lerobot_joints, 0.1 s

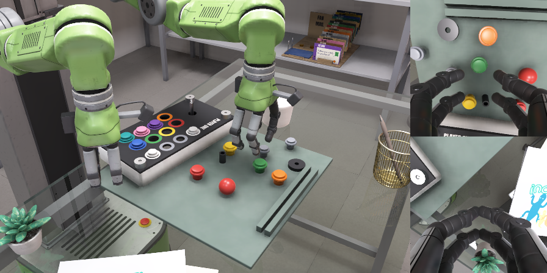R joints 7 -29 95 42 53 -140 90, 462 -248 113, -3 -2 -100, 73 -68 -1, 0, tips 18 -4 147, 18 6 147, -18 6 146, -18 -5 146. L joints -17 28 42 31 136 125 -119, 611 32 83, -1 0 -100, -3 -100 0, 39, tips 19 27 146, 18 -27 146, -18 -28 146, -18 28 146. Torso joints 654. Base. Camera 912 -600 551, -47 69 -55, 84 55 -2
{"right_j1.pos": 6.7, "right_j2.pos": -28.9, "right_j3.pos": 94.7, "right_j4.pos": 42.0, "right_j5.pos": 52.8, "right_j6.pos": -140.3, "right_j7.pos": 90.2, "right_grip.pos": 0, "right_thumb_x.pos": 18.3, "right_thumb_y.pos": -4.4, "right_thumb_z.pos": 146.8, "right_index_x.pos": 18.4, "right_index_y.pos": 6.3, "right_index_z.pos": 146.9, "right_middle_x.pos": -18.4, "right_middle_y.pos": 6.1, "right_middle_z.pos": 146.1, "right_ring_x.pos": -18.4, "right_ring_y.pos": -4.8, "right_ring_z.pos": 146.2, "left_j1.pos": -17.3, "left_j2.pos": 27.9, "left_j3.pos": 41.9, "left_j4.pos": 30.6, "left_j5.pos": 135.8, "left_j6.pos": 125.4, "left_j7.pos": -118.6, "left_grip.pos": 31, "left_thumb_x.pos": 18.7, "left_thumb_y.pos": 27.3, "left_thumb_z.pos": 146.3, "left_index_x.pos": 18.4, "left_index_y.pos": -27.4, "left_index_z.pos": 146.2, "left_middle_x.pos": -18.4, "left_middle_y.pos": -27.5, "left_middle_z.pos": 146.4, "left_ring_x.pos": -18.4, "left_ring_y.pos": 27.6, "left_ring_z.pos": 146.5, "t1.pos": 653.8, "forward.pos": 0.0, "left.pos": 0.0, "turn_left.pos": 0.0}

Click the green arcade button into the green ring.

{"right_j1.pos": 6.7, "right_j2.pos": -28.9, "right_j3.pos": 94.7, "right_j4.pos": 42.0, "right_j5.pos": 52.8, "right_j6.pos": -140.3, "right_j7.pos": 90.2, "right_grip.pos": 0, "right_thumb_x.pos": 18.3, "right_thumb_y.pos": 5.5, "right_thumb_z.pos": 142.0, "right_index_x.pos": 18.4, "right_index_y.pos": -8.4, "right_index_z.pos": 139.9, "right_middle_x.pos": -18.4, "right_middle_y.pos": -6.4, "right_middle_z.pos": 140.5, "right_ring_x.pos": -18.4, "right_ring_y.pos": 8.4, "right_ring_z.pos": 139.9, "left_j1.pos": -17.3, "left_j2.pos": 28.0, "left_j3.pos": 39.9, "left_j4.pos": 31.1, "left_j5.pos": 137.2, "left_j6.pos": 123.1, "left_j7.pos": -117.3, "left_grip.pos": 31, "left_thumb_x.pos": 18.7, "left_thumb_y.pos": 27.4, "left_thumb_z.pos": 146.3, "left_index_x.pos": 18.4, "left_index_y.pos": -27.6, "left_index_z.pos": 146.1, "left_middle_x.pos": -18.4, "left_middle_y.pos": -27.7, "left_middle_z.pos": 146.3, "left_ring_x.pos": -18.4, "left_ring_y.pos": 27.7, "left_ring_z.pos": 146.4, "t1.pos": 653.8, "forward.pos": 0.0, "left.pos": 0.0, "turn_left.pos": 0.0}
